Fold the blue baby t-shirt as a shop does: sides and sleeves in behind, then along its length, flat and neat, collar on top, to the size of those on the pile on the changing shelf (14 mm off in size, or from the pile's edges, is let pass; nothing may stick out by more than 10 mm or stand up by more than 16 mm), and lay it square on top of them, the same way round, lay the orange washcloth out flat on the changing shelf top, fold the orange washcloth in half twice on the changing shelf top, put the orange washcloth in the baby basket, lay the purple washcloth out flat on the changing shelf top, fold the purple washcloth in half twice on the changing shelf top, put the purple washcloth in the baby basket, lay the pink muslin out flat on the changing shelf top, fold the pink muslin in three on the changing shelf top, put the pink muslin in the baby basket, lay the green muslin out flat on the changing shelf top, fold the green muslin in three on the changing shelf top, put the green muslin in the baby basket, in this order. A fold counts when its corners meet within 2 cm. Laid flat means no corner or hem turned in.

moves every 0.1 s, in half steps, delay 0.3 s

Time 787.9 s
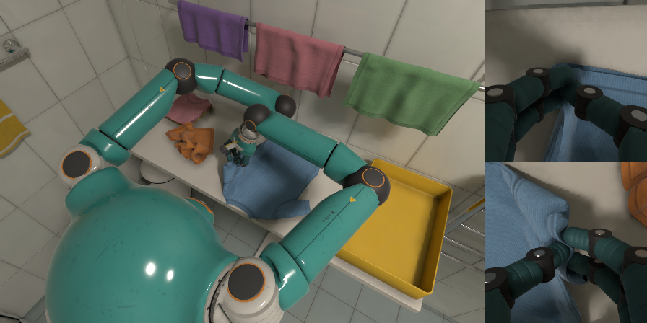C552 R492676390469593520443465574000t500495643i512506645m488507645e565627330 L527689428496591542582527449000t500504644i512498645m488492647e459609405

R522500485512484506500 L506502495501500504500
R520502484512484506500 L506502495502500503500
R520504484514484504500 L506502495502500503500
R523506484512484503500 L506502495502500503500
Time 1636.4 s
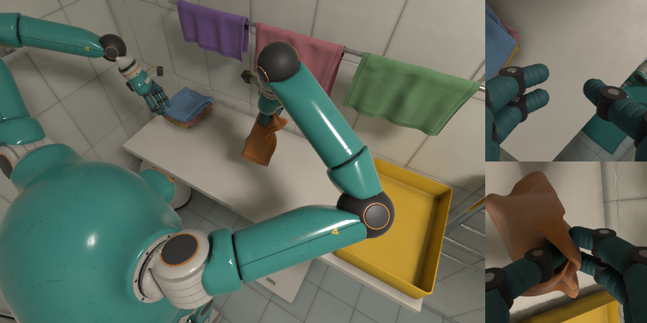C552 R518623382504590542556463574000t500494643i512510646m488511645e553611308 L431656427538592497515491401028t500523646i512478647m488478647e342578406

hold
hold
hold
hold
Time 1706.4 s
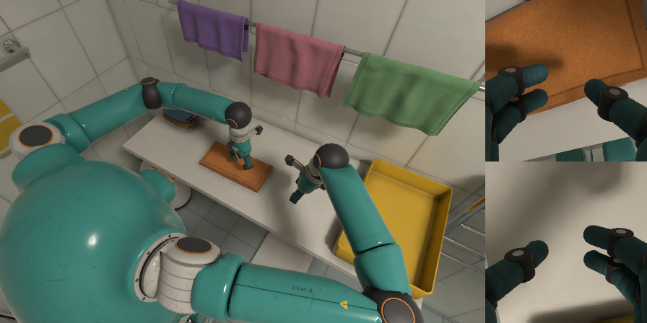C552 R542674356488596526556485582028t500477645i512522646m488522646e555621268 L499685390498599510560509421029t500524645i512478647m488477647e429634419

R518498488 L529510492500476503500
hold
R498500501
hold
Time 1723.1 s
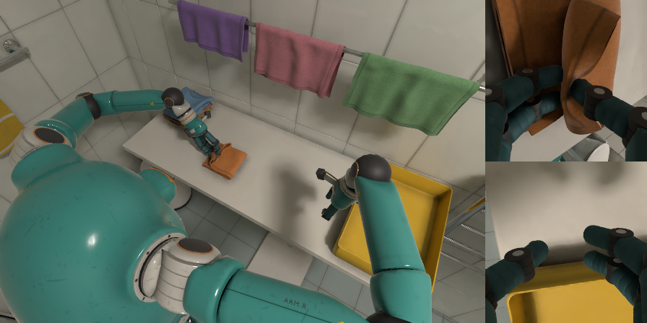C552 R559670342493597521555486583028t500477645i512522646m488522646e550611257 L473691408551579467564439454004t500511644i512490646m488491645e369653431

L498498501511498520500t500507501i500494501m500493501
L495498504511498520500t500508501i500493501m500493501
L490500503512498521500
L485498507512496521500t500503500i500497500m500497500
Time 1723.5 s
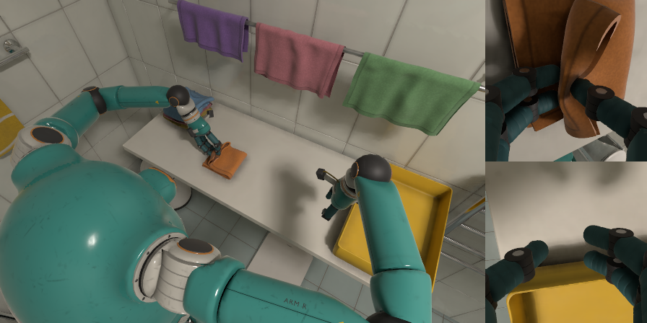C552 R559670342493597521555486583028t500477645i512522646m488522646e550611257 L473691408541587474572451450010t500514645i512487646m488487646e374650432

L480498511513496523500i500498500m500498500
L477498510513498523500
L477498510512498521500t500501500m500498500
L474498513509498518500m500499500
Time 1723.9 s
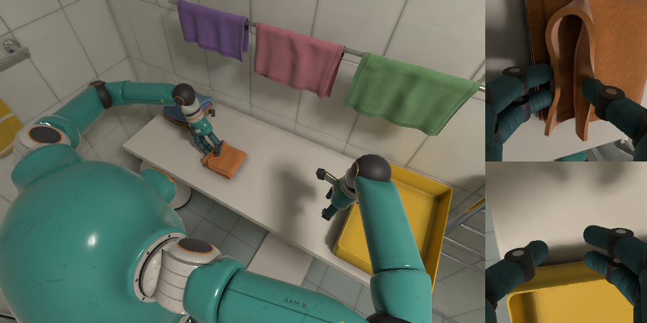C552 R559670342493597521555486583028t500477645i512522646m488522646e550611257 L470691409528594483579467448024t500521646i512480647m488481647e380646434

L473498514507500515500t500501500i500499500m500499500
L473498514507500512500t500501500
L473498514505500509500t500503500i500497500m500497500
L472492512498500497500
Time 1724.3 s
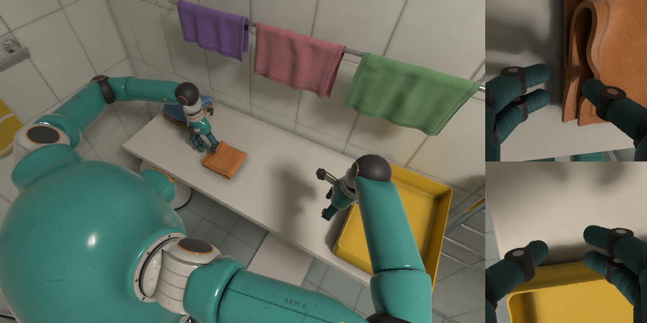C552 R559670342493597521555486583028t500477645i512522646m488522646e550611257 L464691413512599492584486447026t500522645i512479647m488479647e384641435

L473486508489500483500t500503500i500496500m500497500
L473476508484500474500t500503500m500497500
L477466506483500472500t500503500i500496500m500496500
L477458503484500474500t500503500
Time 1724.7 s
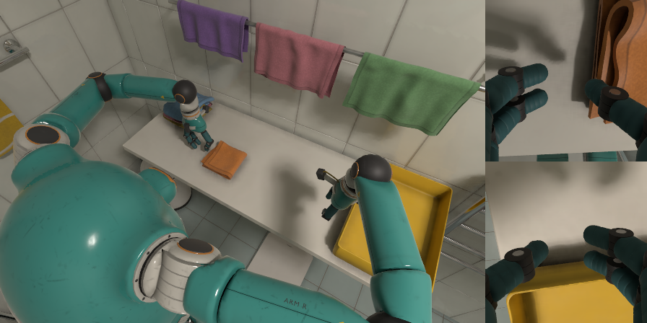C552 R559670342492597521555486583028t500477645i512522646m488522646e550611257 L458689415511599493584487447032t500525645i512476647m488476647e376639435

L480456501486500476500
L489470499490500485500
hold
hold
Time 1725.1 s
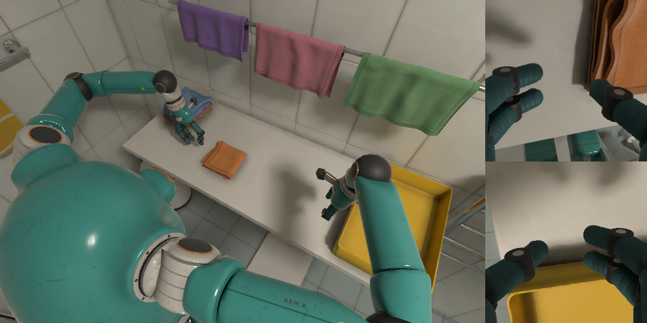C552 R559670342493597521555486583028t500477645i512522646m488522646e550611256 L453682416530594481579465450039t500528646i512473647m488472647e360637433

L500500500
R497500505t500499500i500501500m500501500 L495496504502502499500t500499500i500502500m500501500
R478500530 L480480523506510498500
R460500555t500498500i500502500m500502500 L464466544513520497500t500497500i500503500m500503500
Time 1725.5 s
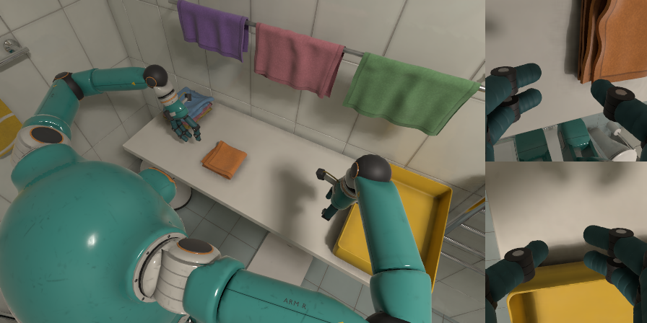C552 R559670342493597521555486583028t500477645i512522646m488522646e550611256 L453679416534592479578460451040t500529646i512472647m488472647e359637433

R450500568502500499500 L457460552517524496500t500496499i500504499m500504499
R449500571t500498500i500502500m500502500 L456460551517524496500t500497500i500502500m500503500
R446500571502500499500e517532573 L457462549517524496500t500496499i500504499m500504499
R448500572t500498500i500502500m500502500 L461466547519524498500t500498500i500502500m500502500
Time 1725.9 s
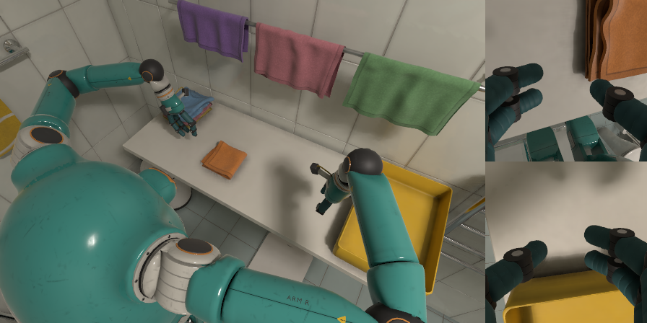C552 R553670350493597521555486583031t500475645i512523647m488523647e554618265 L448674422534592481571462441036t500527645i512474647m488474647e352632432

R448500572502502499500 L462472546519524498500t500497499i500504499m500503499
R446500574502502499500i500502500 L462478543517524496500t500500501i500501500m500501500
R446500574503500498500m500501500 L466482540514522499500t500497499i500503499m500503499
R446502574502498496500t500499500m500501500 L467484539511518501500t500501501i500499501m500499501
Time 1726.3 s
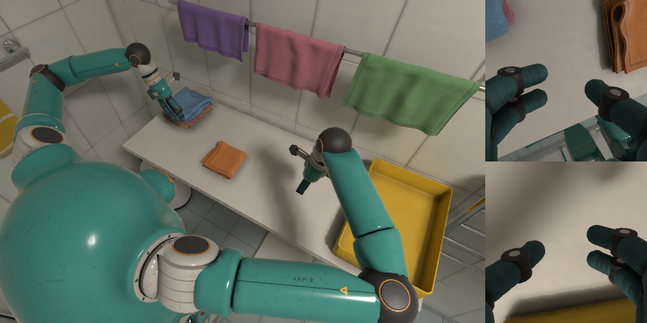C552 R542670366494597522555484582035t500473645i512525647m488525647e557625282 L439666433534593488558469425029t500523645i512478646m488477646e345626429

R446506574i500501500m500501500 L469486538511516501500m500499501
R443508576500500497500t500499500i500501500m500501500 L469488538512516503500t500501501
R443510576499500496500t500499500m500501500 L469488535512516503500
R444512578501498494500t500499500i500501500m500502500 L471488534511516501500
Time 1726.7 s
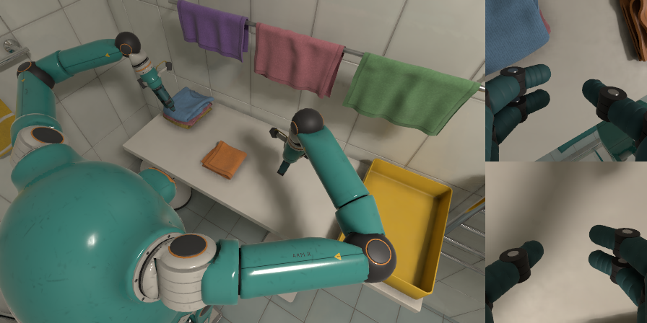C552 R531670382496597524554482582037t500472645i512527647m488526647e555629302 L431662442533594492546477414027t500523645i512479646m488478646e340623427

R444514578501498494500t500499500i500501500 L474490531511516501500
R443516576t500498500i500502500 L474494531511516501500
R441516577500500497500t500499500i500501500 L474496528511516501500
R446516574501500494500 L479498525511516501500
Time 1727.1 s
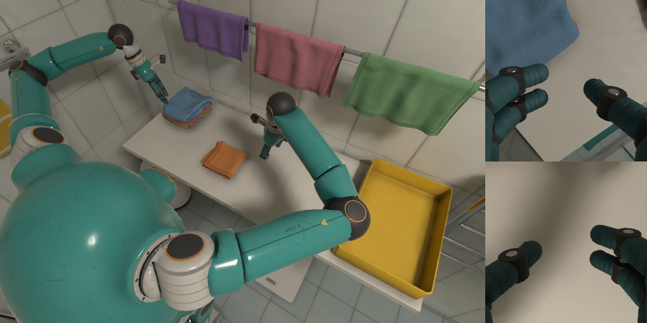C552 R519673399499597523553481583039t500471645i512528647m488528647e549632322 L425660450532595497535485407028t500523646i512478647m488478647e338621425

R465510546 L487498516
hold
L502498499501500502500
hold
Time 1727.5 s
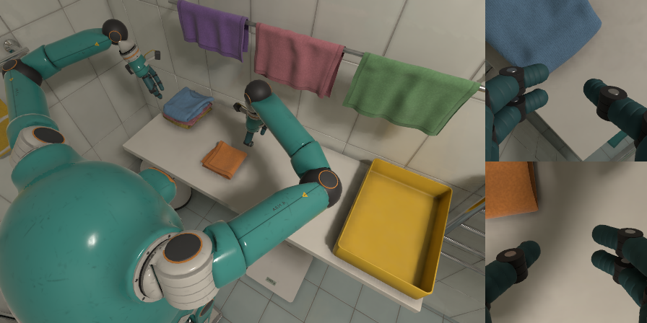C552 R509676413502597523552480583041t500470645i512529647m488529647e541632335 L421659455531595500525492403028t500523646i512478647m488478647e336620424

hold
B499500500
B491500500
R500500500 B477500500
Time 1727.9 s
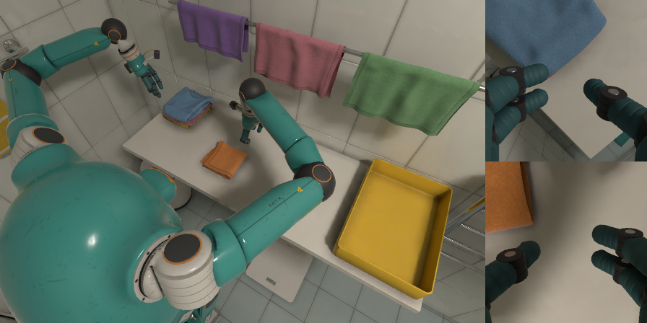C552 R507676415502597523552479583041t500470645i512529647m488529647e539632337 L420659456530595501524494403028t500523646i512478647m488478647e336619424

B461500500
B449500500
B444500501
B447500501
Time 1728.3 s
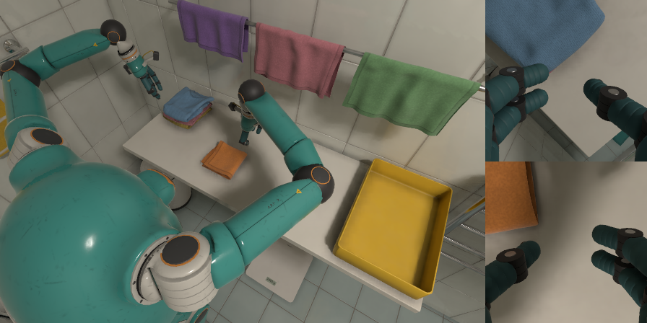C552 R504677411502597523552480583041t500470645i512529647m488529647e534632330 L417660452530595501524493403028t500523646i512478647m488478647e331619417

B455500500
B468500500
B484500500
hold
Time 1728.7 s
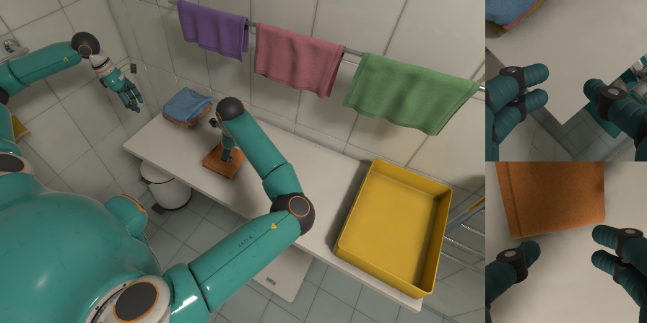C552 R490676391502597523552479583041t500470645i512529647m488529647e521632311 L403659431530595501524494403028t500523646i512478647m488478647e317619398

hold
hold
hold
hold
